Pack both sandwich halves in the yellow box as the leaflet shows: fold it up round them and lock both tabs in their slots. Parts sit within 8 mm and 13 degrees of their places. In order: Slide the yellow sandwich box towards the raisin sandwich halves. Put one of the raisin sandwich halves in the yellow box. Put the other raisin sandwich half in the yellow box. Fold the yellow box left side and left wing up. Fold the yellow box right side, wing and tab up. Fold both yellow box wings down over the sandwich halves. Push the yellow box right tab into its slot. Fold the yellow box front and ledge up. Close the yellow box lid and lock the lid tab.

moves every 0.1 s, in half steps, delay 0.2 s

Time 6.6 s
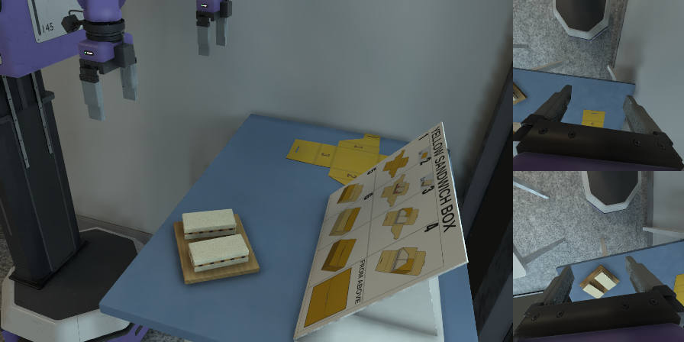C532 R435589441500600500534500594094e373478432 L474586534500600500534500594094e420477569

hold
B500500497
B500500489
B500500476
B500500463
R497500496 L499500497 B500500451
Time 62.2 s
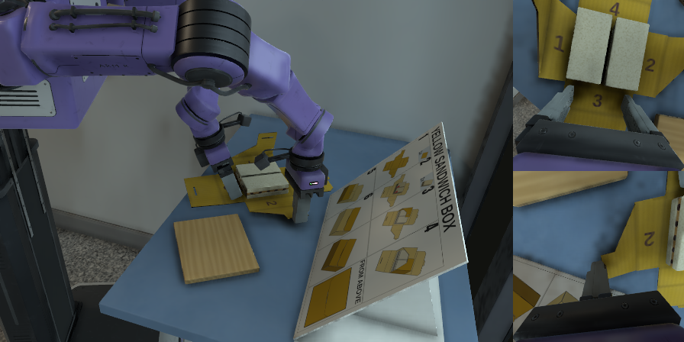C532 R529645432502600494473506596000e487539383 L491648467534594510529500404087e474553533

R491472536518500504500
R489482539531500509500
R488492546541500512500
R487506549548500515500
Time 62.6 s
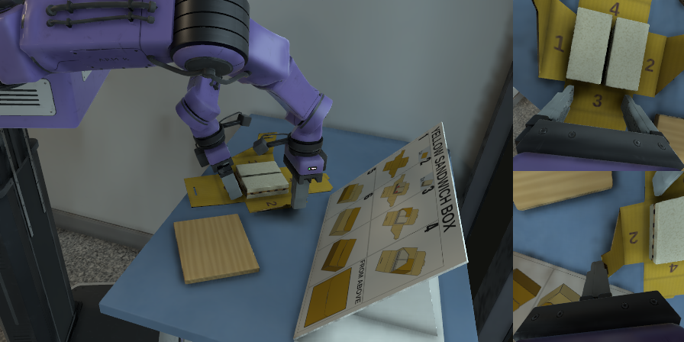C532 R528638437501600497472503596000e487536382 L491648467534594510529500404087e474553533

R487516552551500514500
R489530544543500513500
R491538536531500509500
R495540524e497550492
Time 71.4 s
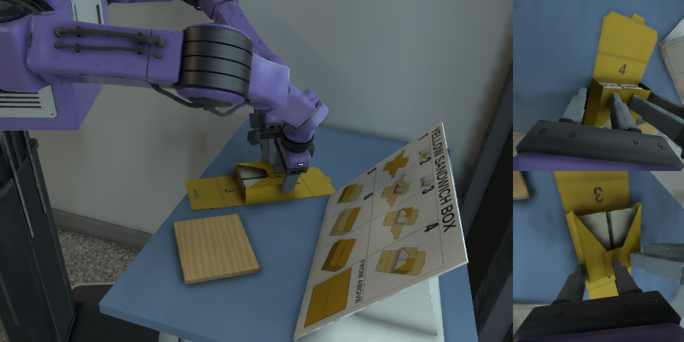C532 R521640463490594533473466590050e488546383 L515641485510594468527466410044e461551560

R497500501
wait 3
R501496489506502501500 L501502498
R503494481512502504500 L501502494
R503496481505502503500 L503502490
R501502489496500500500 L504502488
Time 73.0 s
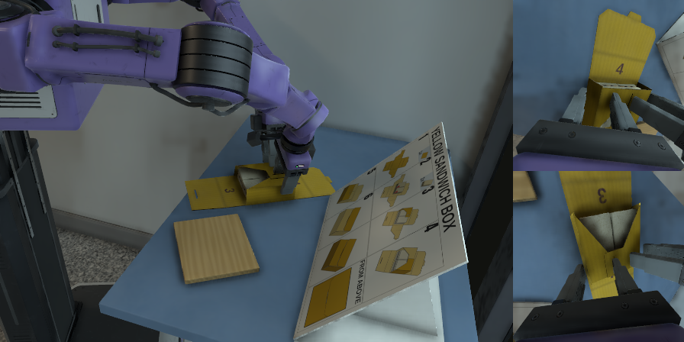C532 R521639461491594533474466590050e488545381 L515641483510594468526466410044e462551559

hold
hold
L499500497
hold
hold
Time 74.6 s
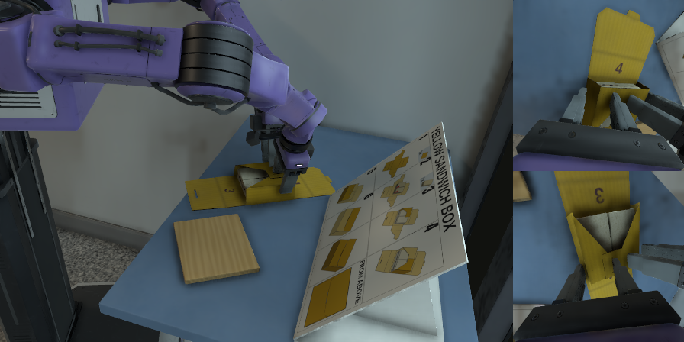C532 R521640462491594533474466590050e488546383 L515641483510594468526466410044e462551558

hold
hold
hold
hold
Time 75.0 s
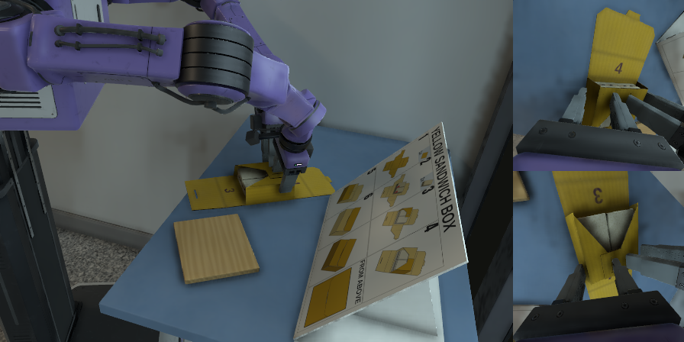C532 R520640463491594533474466590050e488545383 L515641483510594468526466410044e462551558

R502494496513500504500
R503488490525500508500 L500498500498500499500
R507486481537500512500 L500496500487500496500
R510490471538500510500 L499490502474500494500
R512498463530500508500 L498488504461498489500
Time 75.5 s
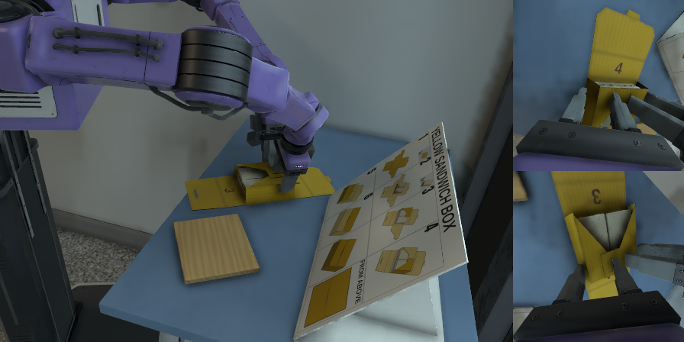C532 R520639463489591539474460588050e488547381 L515641483510594467526466410044e462551558

R512504463e482534451 L497486505457500487500
R511508465 L499488506465498489500
R509512469
R508514470
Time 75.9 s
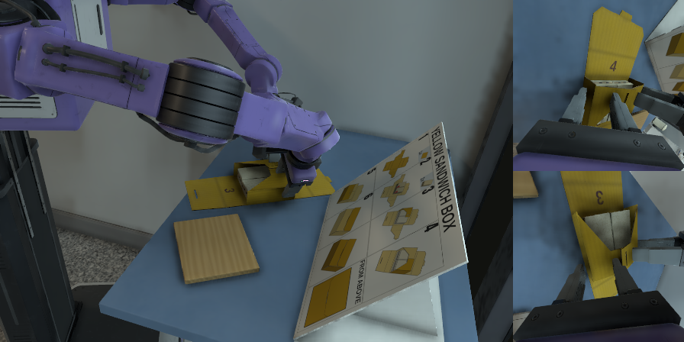C532 R522639457485584552476446581050e485553371 L515639483514586451524449418044e456555565

R509512473
R505508480
hold
hold
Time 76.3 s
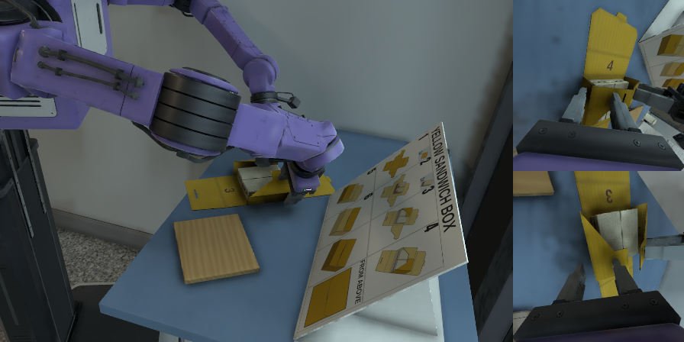C532 R523640453485584553476445580050e484555368 L515638483516582446524443421044e453557568

hold
hold
hold
hold
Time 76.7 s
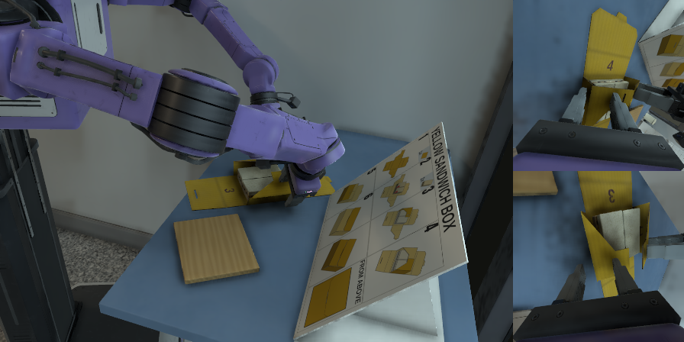C532 R524641452485584552477445580050e483555367 L515638484516582445524443421044e453557568

L501504498513500504500
L503508495528502507500
L504512493541502512500
L504512491543500513500
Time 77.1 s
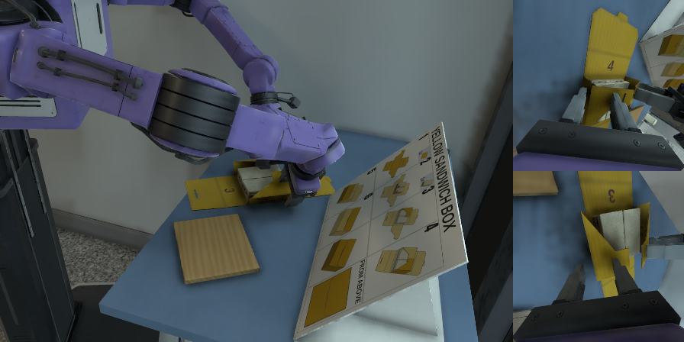C532 R524641452485584552476445580050e483555367 L515639484516583446524444421044e453557568

L504510493536500509500
R499500502 L504508493
R496496512
R495490524
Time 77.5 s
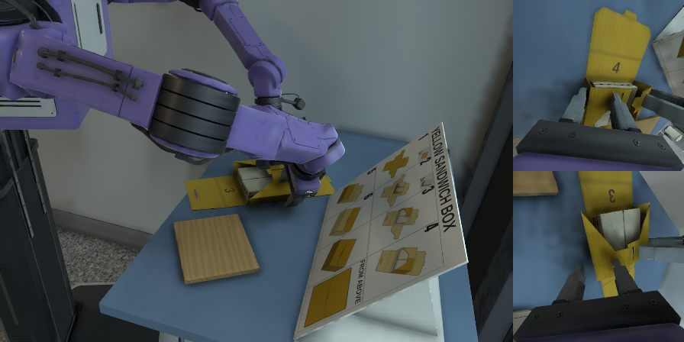C532 R524641452485584552476445580050e483555367 L515641482510593465526464411044e461552560

R492486530
R492486530
R493488528
R494492526
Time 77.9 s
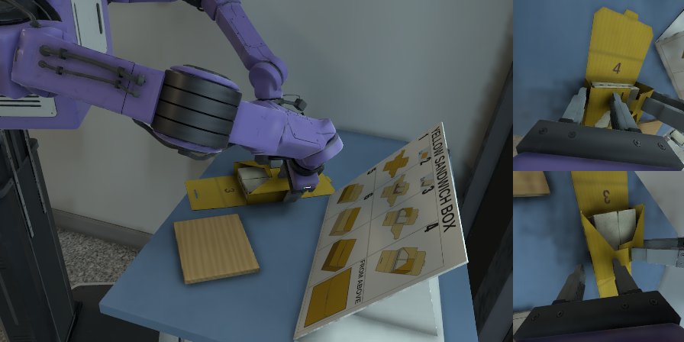C532 R523639455485584552476445580050e484555368 L515641482510594468526466410044e463551557

R492494525
R494496521498500499500
R496500513488500496500
R498504504477500493500e510476530
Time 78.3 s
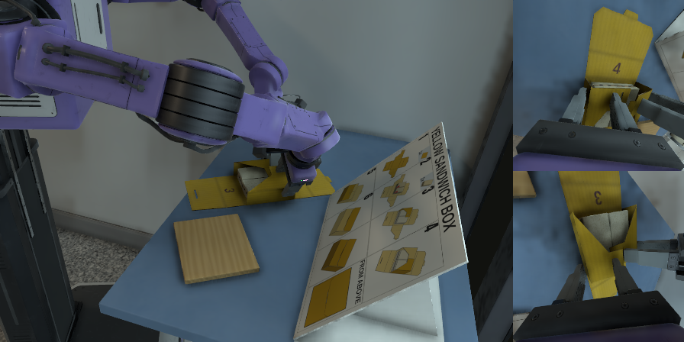C532 R522638459485584552476446581050e485554371 L515641482510594468526466410044e463551557

R500508500467500490500
R500510496462500490500
R502508496470500492500
hold
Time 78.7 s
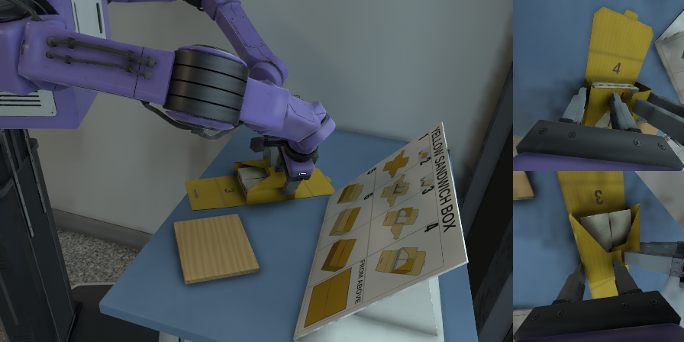C532 R521639460487590543475456586050e486551375 L515641482510594468526466410044e463551557

hold
R501500498496500498500
hold
hold
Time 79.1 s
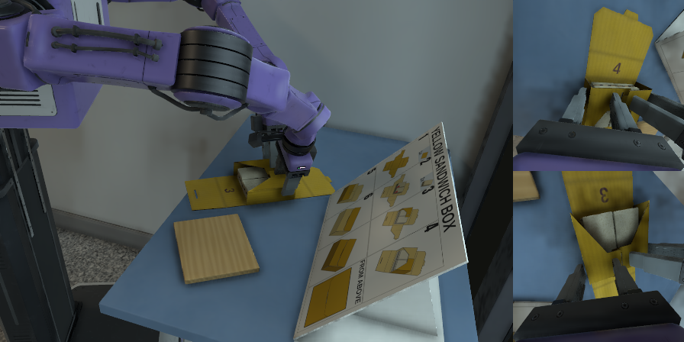C532 R521640460490594533474465590050e487547380 L515641482510594468526466410044e463551557

hold
R498502504
R497504505
R496504507
R496504507
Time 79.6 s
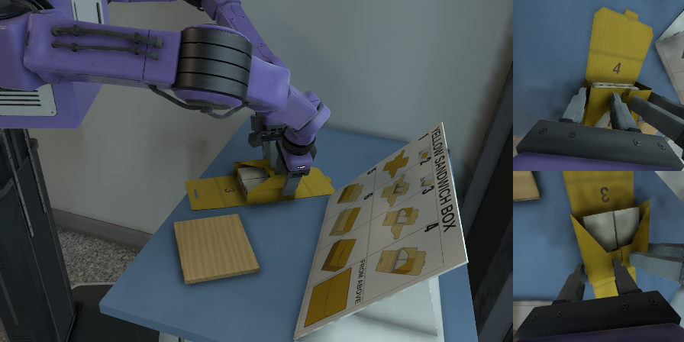C532 R522639460491594533474466590050e488546380 L515641482510594468526466410044e463551557

R498502508
R499500506
R499500506
hold
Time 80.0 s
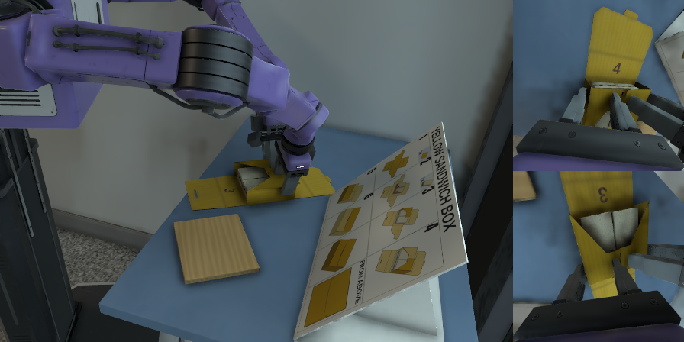C532 R521640461490594533474466590050e488546381 L515641482510594468526466410044e463551557

hold
hold
hold
R499500502
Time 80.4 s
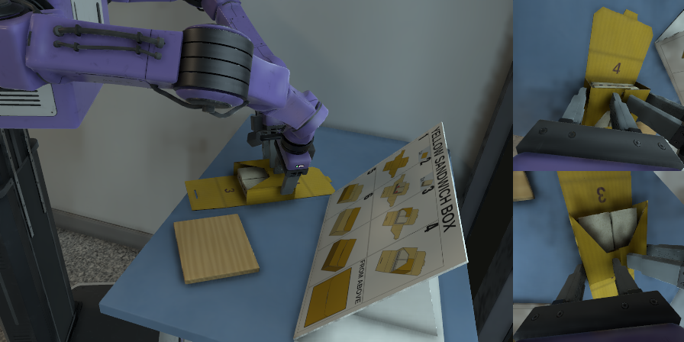C532 R521640461490594532474466590051e488546382 L515641482510594468526466410044e463551557

hold
R498502504
R499504502
R499506502
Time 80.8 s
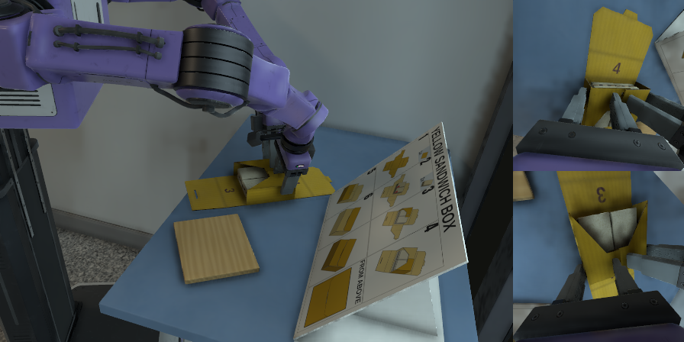C532 R521640462490594532474466590051e488546382 L515641482510594468526467410044e463551557

hold
R499506502
R499506502
hold
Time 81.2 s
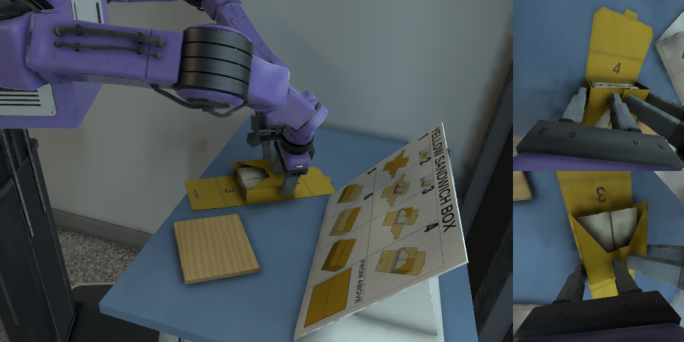C532 R521640462491594532474466590050e488547382 L515641482510594468526467410044e463551557

R500504500
hold
hold
hold
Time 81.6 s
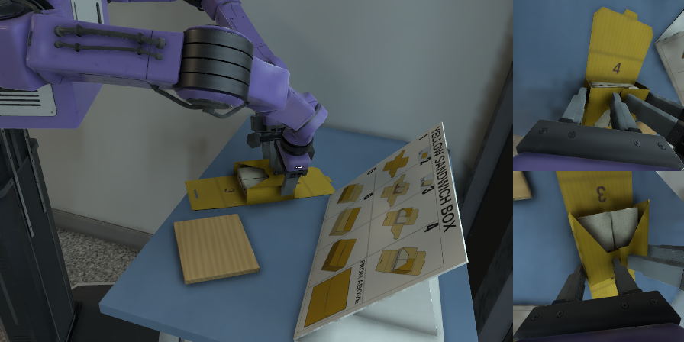C532 R521641462491594532474466590051e488547382 L515641482510594468526467410044e463551557

hold
hold
R499498502
R499496502
R499492502
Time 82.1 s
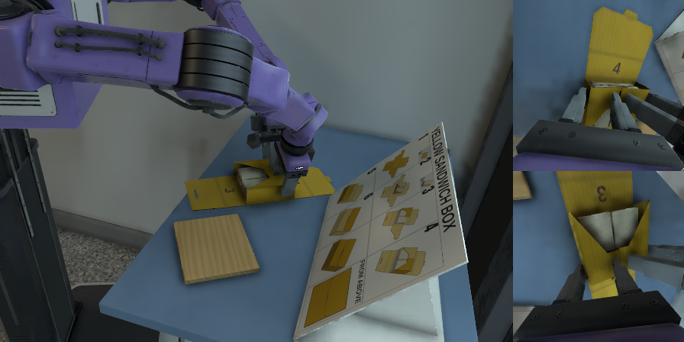C532 R521641462490594533474466590050e488547382 L515641482510594468526467410044e463551557

R500488500
hold
R501492498
R502496496
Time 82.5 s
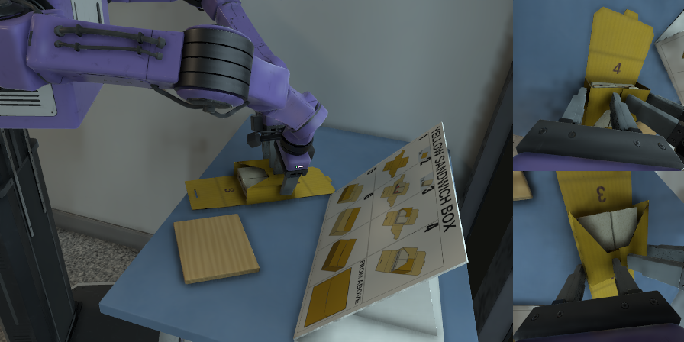C532 R521641462490594532474466590051e488546382 L515641482510594468526467410044e463551557

R501498494
hold
hold
hold
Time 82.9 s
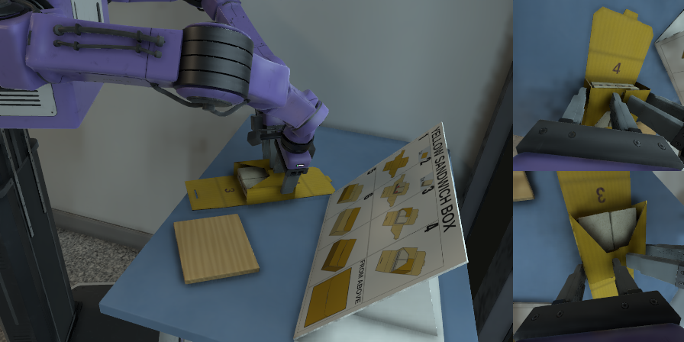C532 R521640462490594533474466590050e488546382 L516641482510594468526466410044e463551557

hold
hold
hold
hold
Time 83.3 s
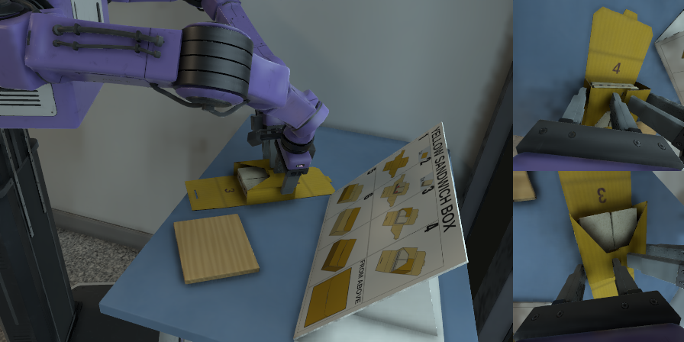C532 R521639461491594533474466590050e488546381 L516641482510594468526466410044e463551557

R501500498
R502502496
hold
R500504500
hold
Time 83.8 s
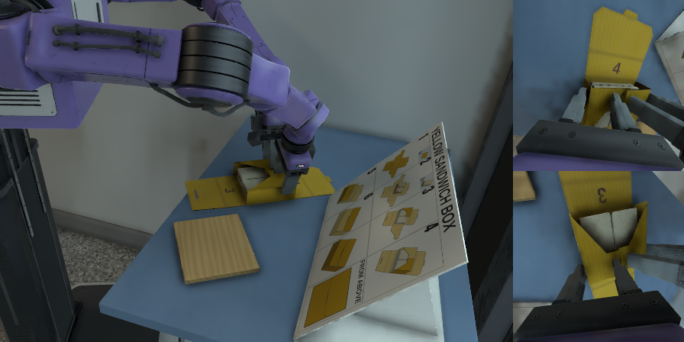C532 R521640461490594533474466590050e488546381 L515641482510594468526466410044e463551557

R499502506
R499502506
R499500506
hold
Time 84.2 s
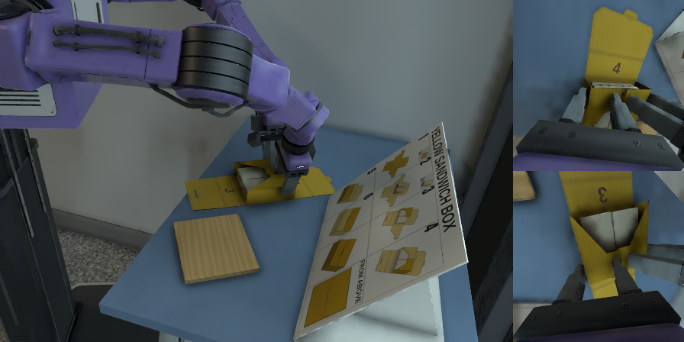C532 R521640461490594533474466590050e488546382 L515641482510594468526466410044e463551557

R498500504
hold
hold
hold
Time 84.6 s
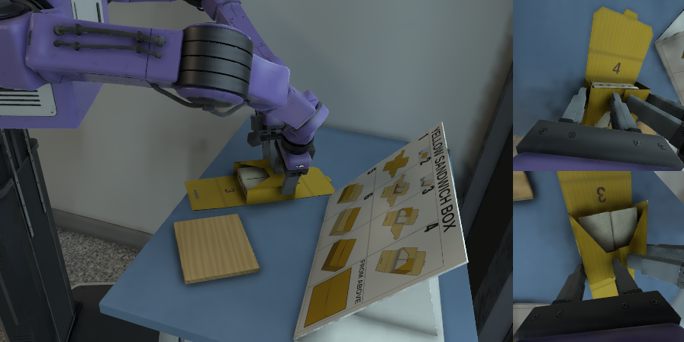C532 R521640461490594532474466590051e488546382 L515641482510594468526466410044e463551557

hold
hold
R500502500
R500504500
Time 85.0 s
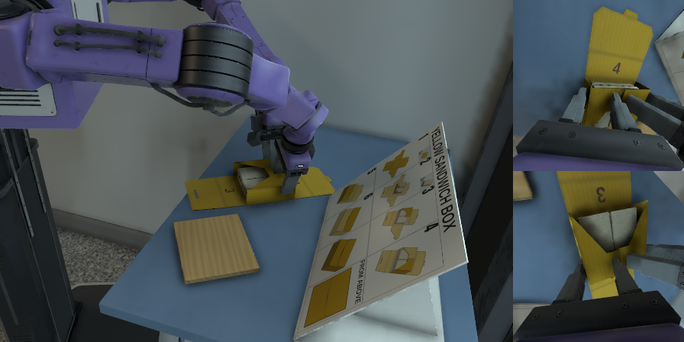C532 R521640462491594532474466590051e488546382 L515641482510594468526467410044e463551557

R500506500
hold
R500506500
R500506500
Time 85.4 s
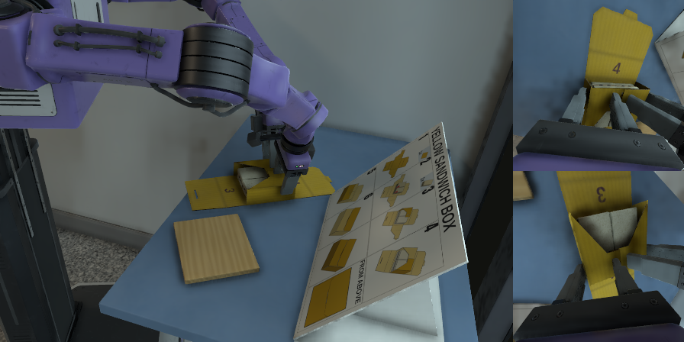C532 R521640462491594532474466590050e488546382 L515641482510594468526467410044e463551557

hold
hold
hold
R499502502 L500502500
R498502504 L500502500500498500500
